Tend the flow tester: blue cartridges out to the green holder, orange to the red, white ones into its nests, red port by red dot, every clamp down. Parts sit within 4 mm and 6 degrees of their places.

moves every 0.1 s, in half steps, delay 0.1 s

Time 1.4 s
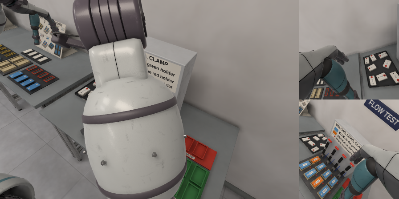C545 R489576338500600500521500598119t521487652i530630654m506630655e506607242 L372588446500600500479500402119t521514652i530370654m506370654e284611402

hold
R490512503500494500500t500503501i500497501m500496500 L491500494
R475528509500482500500t500507501i500493501m500493500 L475502486e469496496
R456552519500468500500t500510501i500490501m500490500 L453502473e439492491
R438570525500456500500t500511500i500490500m500489500 L428500459e407480481
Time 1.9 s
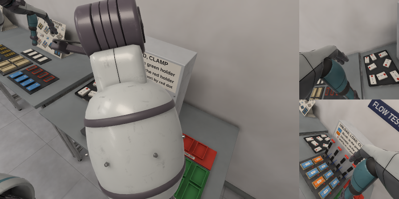C545 R486579339500600500513500599112t521492653i530624655m506625654e506609242 L369588444500600500479500402119t521514652i530370654m506370654e282611402

R425586526500446500500t500510500i500490500m500489500 L411498448e380468466
R418594528499442502500t500510500i500490500m500489500 L402498442e366458452
R416600527499440502500t500510500i500490500m500489500 L402498438e364458440
R415598529499440502500t500511500i500490500m500489500 L404498439e378466439
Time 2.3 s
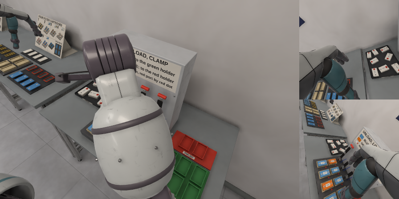C545 R471597344501600500476501597085t521505653i530610655m506611654e510619245 L351589434500600501479501402119t521514652i530370654m506370654e260606396

R417598530501440503500t500501500i500501500m500499500 L405500441e397494451
R418596532500440504500t500505500i500498500m500499500 L405500441e412512461
R417598536499440504500t499500500m500498500 L404500443e416522463
R414596537499442502500t500504500m500495500 L402498442e421520460
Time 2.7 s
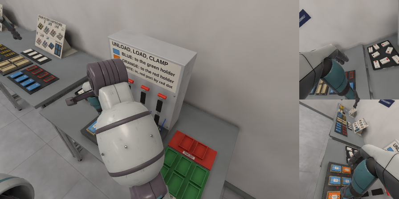C545 R454617350501600500439500579074t521512653i530606655m506605654e512626248 L333589421500600501479501402119t521514652i530370654m506370654e238603385

R413594537499442502500t500504500i500496500m500495500 L402498442e424520457
R415590535501440503500i500496500 L404496443e426518454
R423586532501442503500t500499500i500500499m500499500 L411498448
R431578529501448503500t500506500i500496500m500497500 L422498452
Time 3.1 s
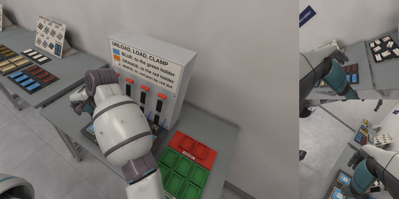C545 R437635357501600500412501547065t521515653i530601655m506600655e511619254 L313588410500600501479501402119t521514652i530370654m506370654e222607377

R444564521499460502500t500501500i500498500m500499500 L440498461
R459548516499470502500t500504500i500497500m500498500 L458498471
R477530510499482502500t500499500i501500500m500501500 L477498482e479502481
R491514505i500501500 L492498493
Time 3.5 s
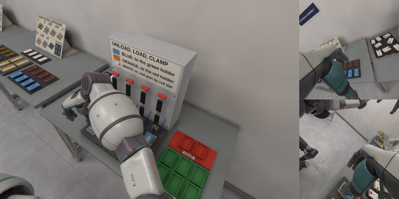C545 R426647361500600500403501523060t521518653i530599655m506598655e509609264 L302588402500600501479501402119t521514652i530370654m506370654e212610370

Ri500501500
hold
hold
B501500499
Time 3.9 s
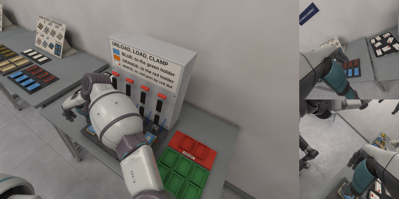C545 R426648361500600500402500521062t521517653i530599655m506599655e509608265 L302588402500600500479500402119t521514652i530370654m506370654e211610368

B506499489
B515498473
B526496455
B535494441
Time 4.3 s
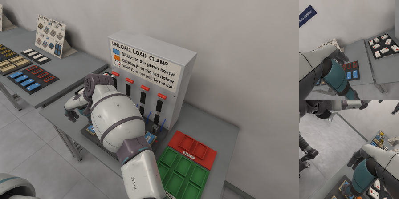C545 R431647360500600500403500526062t521517653i530599655m506599655e510608262 L309587406501600501474501403119t521514652i530370654m506370654e215610374

B540492432
B541492429
B538493432
B533494441
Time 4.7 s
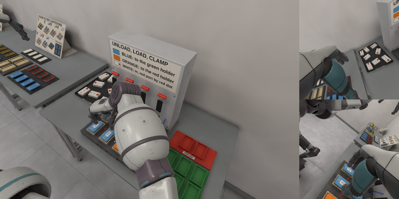C545 R458648356500600499410500544062t521517653i530599655m506599655e515609245 L347588425500600500457500410119t521514652i530370654m506370654e246610408

B525496455
B516497473
hold
R494496498501500498500
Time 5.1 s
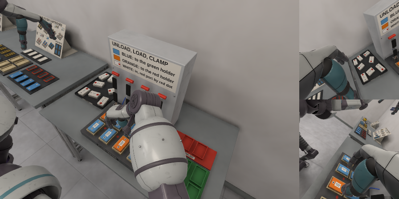C545 R473648351499600500416500553062t521517653i530599655m506599655e517609231 L370588432499600500447499415119t521514652i530370654m506370654e272610430

hold
hold
R502502501
hold
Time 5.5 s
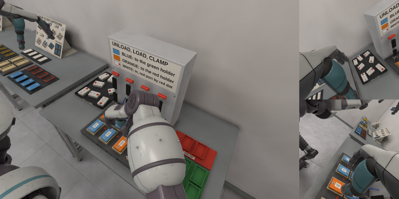C545 R472648350500600500415500553062t521517653i530599655m506599655e517609231 L368588430500600500447500415119t521514652i530370654m506370654e272610430

hold
hold
R487514510
R476532523
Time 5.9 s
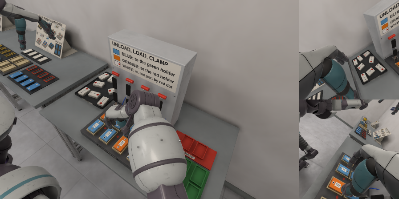C545 R472648350500600500415500553062t521517653i530599655m506599655e517609231 L369588431500600500447500415119t521514652i530370654m506370654e273610430

R460556542
R448570555
R438582564500502500500
R435588562
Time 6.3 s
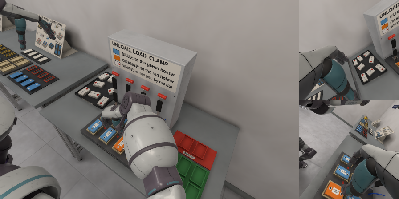C545 R464660359500600499415501553062t521517653i530599655m506599655e518603240 L369588431500600500447500415119t521514652i530370654m506370654e273610430

R440590554
R453586542
R471570525
R486548514
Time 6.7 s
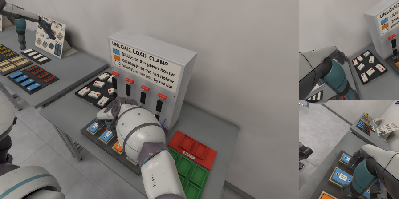C545 R453677370501600498416501554062t521517653i530599655m506599655e518596257 L369588431500600500447500415119t521514652i530370654m506370654e273610430

R494524504
hold
hold
hold
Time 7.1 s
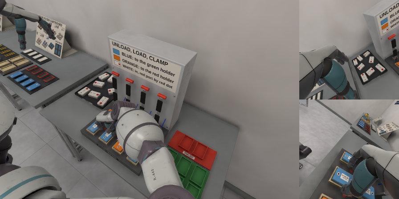C545 R451682370500600499416500554062t521517653i530599655m506599655e519596261 L369588431500600500447500415119t521514652i530370654m506370654e273610430

hold
R500520500
R500540500t500502500i500498500m500498500
R497544501t500505500i500495500m500495500
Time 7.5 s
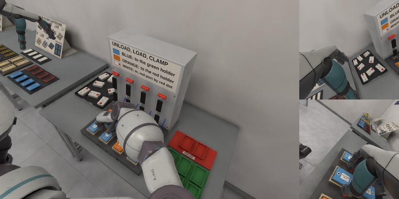C545 R451684370500600500416500554062t521517653i530599655m506599655e519597261 L369588431500600500447500415119t521514652i530370654m506370654e273610430

R497532501t500509500i500492500m500491500
R499516502t500511500i500490500m500490500
R500504500502502501500t500501500i500499500m500499500
Rt500505499i500497499m500498499
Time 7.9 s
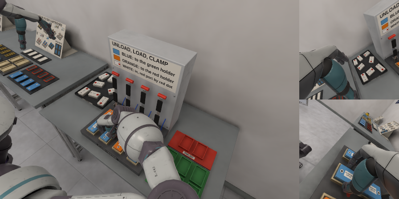C545 R451690371500600500416500554047t521524654i530592655m506592655e520598264 L369588431500600500447500415119t521514652i530370654m506370654e273610430

Rt501512497i500493498m500497498
R500486500t501516497i500490498m500495498
R500470500m500494498
R501454498t501515497i499488498m500492498e491484484
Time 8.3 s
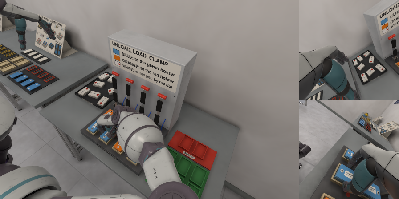C545 R451688371500600500416500555045t521526653i530592654m506592654e520598263 L369588431500600500447500415119t521514652i530370654m506370654e272610430

R501450496m500492499
R501466496m500493499
Rt502516497
R502500501
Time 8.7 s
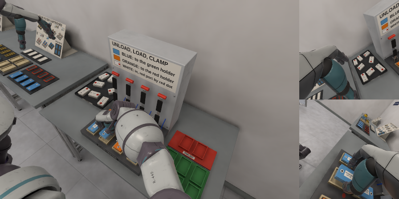C545 R451680370500600501416500555045t521526653i529591654m506591654e519596260 L369588431500600500447500415119t521514652i530370654m506370654e272610430

hold
hold
R520492493
R543484483
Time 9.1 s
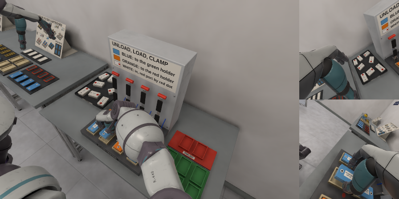C545 R452680370500600500416500555045t522526653i529591654m506591654e519596260 L369588431500600500447500415119t521514652i530370654m506370654e272610430

R577484468
R601490456
R618500456
R624506458
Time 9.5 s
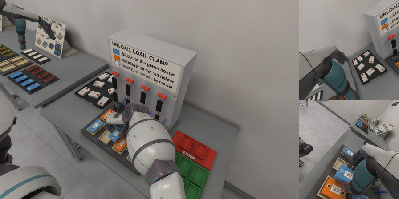C545 R468678363499600501416499555045t522526653i529591654m506591654e521605247 L369588431500600500447500415119t521514652i530370654m506370654e272610430

R623506456t500517497
R621504449
R624502446
R628502447
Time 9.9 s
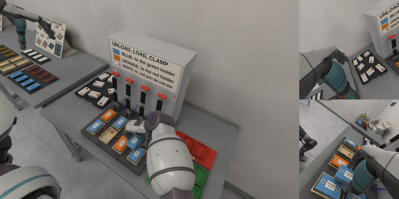C545 R493679354499600501416498555045t521526653i529591654m506591654e521620233 L369588431500600500447500415119t521514652i530370654m506370654e272610430

R630502448
R629504450497498497500
R629508452
R628512454
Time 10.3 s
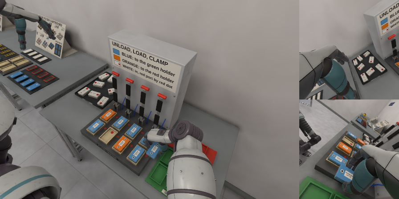C545 R519679344499600501416498554045t521526653i529591654m506591654e520630225 L369588431500600500447500415119t521514652i530370654m506370654e272610430

R630514452
R633512451
R631512451
R626514453
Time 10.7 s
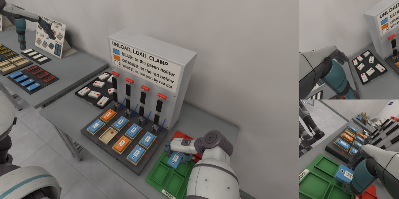C545 R545682334499600501416498554045t521525653i529590654m506591654e521632224 L369588431500600500447500415119t521514652i530370654m506370654e272610430

R619520454
R609524457
R586530467
R559534480
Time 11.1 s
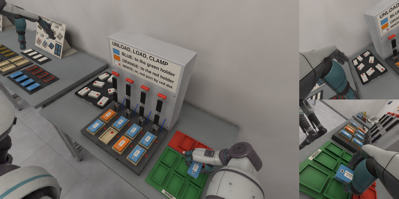C545 R568686325499600501416498554045t521525653i529590654m506591654e522629229 L369588431500600500447500415119t521514652i530370654m506370654e272610430

R530534490
R512528498
R502516501
hold
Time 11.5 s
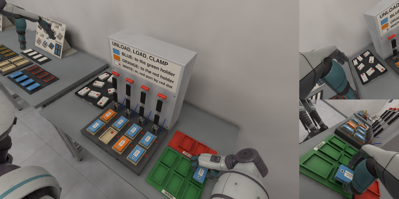C545 R574693323500600500416500554045t521525653i529590654m506591654e523628233 L369588431500600500447500415119t521514652i530370654m506370654e272610430

hold
hold
R498508499
R497518497t500513498i500492499m500496499
R497526497t500504500i500497500m500498500
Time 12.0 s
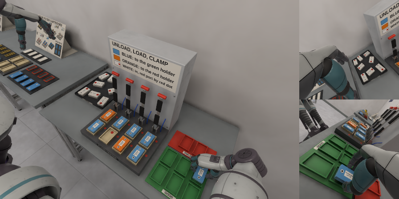C545 R574693323500600500416500554045t521525653i529590654m506591654e523628233 L369588431500600500447500415119t521514652i530370654m506370654e272610430

R501524498t500499500i500501500m500501500
R500516500
Ri500501500m500501500
Rt500500499i500501500m500501500
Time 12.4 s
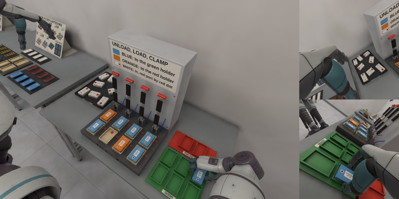C545 R573698323500600500416500554048t521523653i529592654m506592654e523629233 L369588431500600500447500415119t521514652i530370654m506370654e272610430

Rt500498500i500503500m500504500
Rt500493500i500507500m500508500
hold
Rm500504500
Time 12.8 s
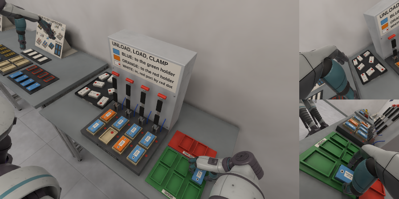C545 R573698323500600500416500554054t521521653i529595654m505596654e523629233 L369588431500600500447500415119t521514652i530370654m506370654e272610430

hold
R502492501
R502476501m500499500
R490460505
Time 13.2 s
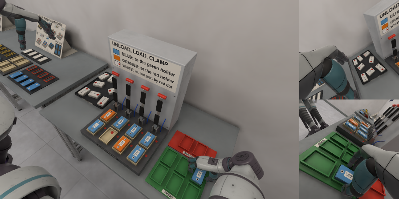C545 R573698323500600500416500554063t521517653i529599654m505600654e523629233 L369588431500600500447500415119t521514652i530370654m506370654e272610430

R468452511
R436454516
R406462521
R385472526
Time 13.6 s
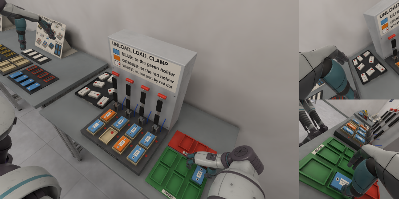C545 R567689324501600500416500554063t521516653i529599654m505599654e522629229 L369588431500600500447500415119t521514652i530370654m506370654e272610430

R379476530
R378478532
R378480532
R375482533
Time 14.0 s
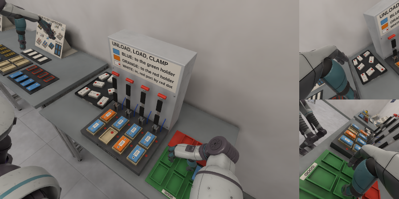C545 R544684330501600500416501554063t521516653i529599654m505599654e520636221 L369588431500600500447500415119t521514652i530370654m506370654e272610430

R374484532
R374488532
R375492533
R381498535
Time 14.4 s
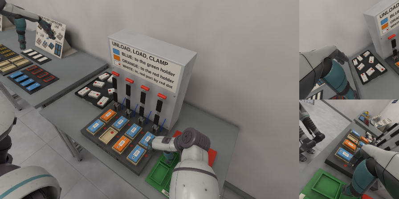C545 R518680336502600500416502554063t521516653i529599654m505599654e519639219 L369588431500600500447500415119t521514652i530370654m506370654e273610430

R392502533
R414510527
R446518517
R474520507
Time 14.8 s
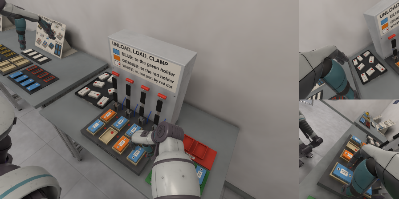C545 R497680343502600499416502554063t521516653i529599654m505599654e519633221 L369588431500600500447500415119t521514652i530370654m506370654e273610430

R491514501
hold
hold
R499500502
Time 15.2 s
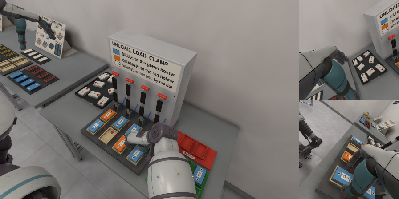C545 R493683343500600500416500554063t521516653i529599654m505599654e520633222 L369588431500600500447500415119t521514652i530370654m506370654e273610430

R499502502
R499514502
R498528499500502500500t501502500i500498500m500498500
R498534499t501506500i500495500m500495500
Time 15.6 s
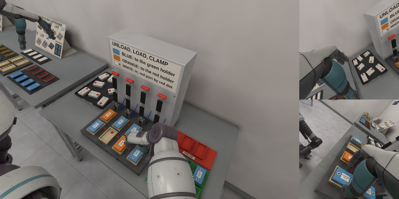C545 R493684344500600500416500554063t521516653i529599654m505599654e520633222 L369588431500600500447500415119t521514652i530370654m506370654e272610430

R501530498t500509500i500492500m500492500
R501516498t500511500i500490500m500490500
R500506500t500501500i500499500m501500500
Rt500505500i500498500m500499500
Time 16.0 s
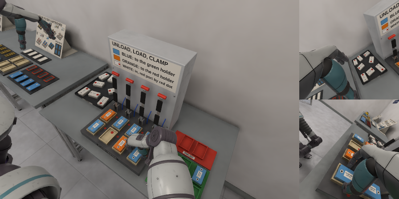C545 R493689343500600500416500555048t521524653i529592654m505592654e520635221 L369588431500600500447500415119t521514652i530370654m506370654e272610430

R500500500t501512498i500494499m500498499
R500488500t501517497i500490498m500496499
R499472502t501515497m500495499
R499454502t501516497i500488498m500492499e500490504
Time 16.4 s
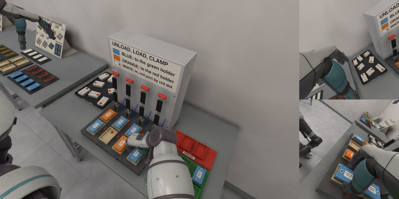C545 R493688343500600500416500555045t522526653i529591654m506592654e520635221 L369588431500600500447500415119t521514652i530370654m506370654e272610430

R499448502e500488504
R499464502e501494503
Rt501517497e500492504
hold
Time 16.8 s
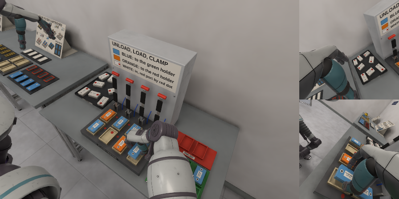C545 R493680344500600500416500555045t522526653i529591654m505591655e520633222 L369588431500600500447500415119t521514652i530370654m506370654e273610430

hold
hold
R518492486
R541484471
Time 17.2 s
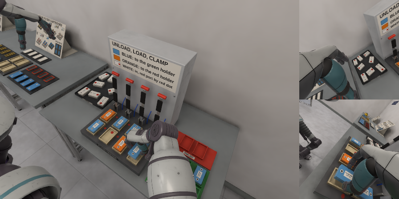C545 R493680344500600500416500555045t522525653i529590654m505591655e520633222 L369588431500600500447500415119t521514652i530370654m506370654e273610430

R574488454
R597498439
R615508431
R621510427
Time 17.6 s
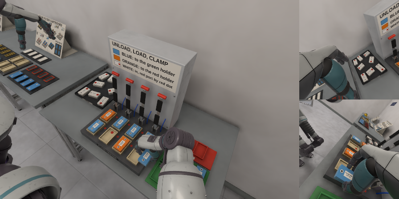C545 R509678334500600501416499555045t522525653i529590654m505591655e518644216 L369588431500600500447500415119t521514652i530370654m506370654e272610430

R621512427
R617514426
R618516424496498499500e492520488
R619518422
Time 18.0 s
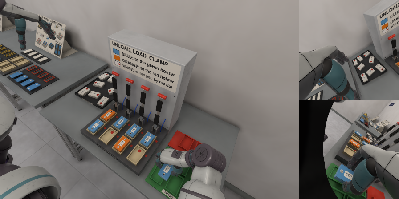C545 R533681319499600501416499555045t522525653i529590654m505591655e515657211 L369588431500600500447500415119t521514652i530370654m506370654e272610430

R616524423
R607528430
R582534444
R554536461
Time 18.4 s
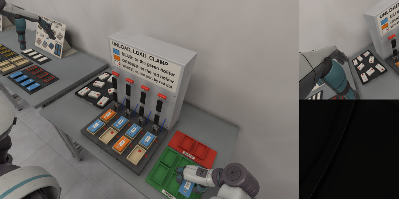C545 R555686304499600501416498554045t522525653i529590654m505591655e514659210 L369588431500600500447500415119t521514652i530370654m506370654e272610430

R527536481
R510530495
R502518501
hold
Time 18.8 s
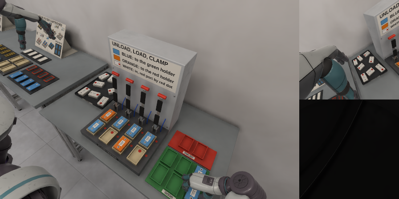C545 R560693301499600500416500554045t522525653i529590654m505591655e514659210 L369588431500600500447500415119t521514652i530370654m506370654e272610430

hold
hold
R497510501501498498500
R496520500t500513498i500492499m501495499
R496528500500498500500t500504500i500497500m500498500
